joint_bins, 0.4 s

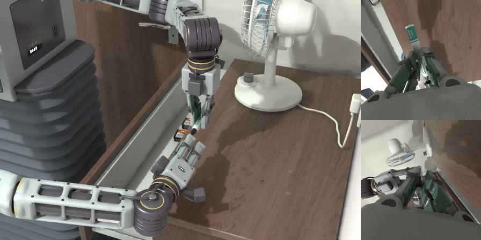R joints 51 49 -59 74 -21 71 -153, 633 -176 1045, 0 100 0, -58 0 -82, 15. L joints 81 4 -71 67 74 -103 150, 620 -72 1065, 0 1 -100, 100 0 0, 15. Torso joints 384. Camera 972 -1040 1770, -32 76 -57, 93 38 -2

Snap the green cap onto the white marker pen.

128 127 128 130 127 125 129 1 128 128 128 128 128 128 128 1 128
